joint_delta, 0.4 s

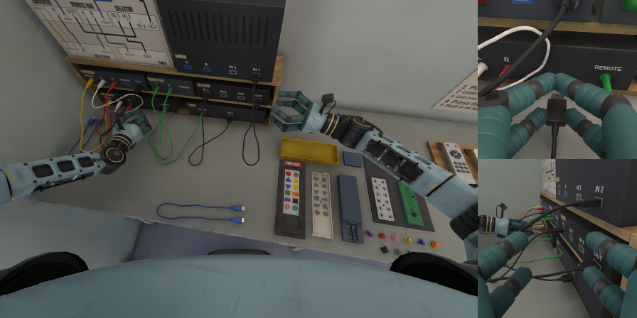R joints 30 53 -52 91 -12 39 156, 534 -114 993, 41 91 3, 91 -41 0, 49, tips 19 -33 131, 19 33 131, -19 33 131, -19 -33 131. L joints 57 64 -102 89 -52 -38 -130, 605 364 870, 97 -3 -26, -3 -100 0, 0, tips 19 2 129, 19 -7 130, -19 -16 131, -19 14 130. Torso joints 731. Base. Head 0 60. Camera 120 1 1414, 49 0 -87, 0 -100 0

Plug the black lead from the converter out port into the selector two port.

R500500500500500499500501t500500500i500500500m500500500r500500500 L501616506680482445456500t500479486i500532477m500535479r500468480 B500500500
